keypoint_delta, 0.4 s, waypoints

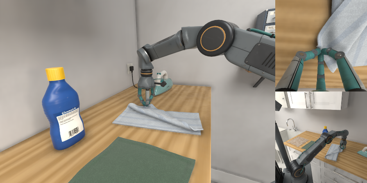R 32 272 689, -4 100 2, -83 -2 -56, 2, tips 0 -9 146, 8 4 146, -9 4 147. Camera 304, -2 28 96, 100 6 0

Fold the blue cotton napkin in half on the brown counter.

R462450458518501507473499501t500522486i473484478m530484475
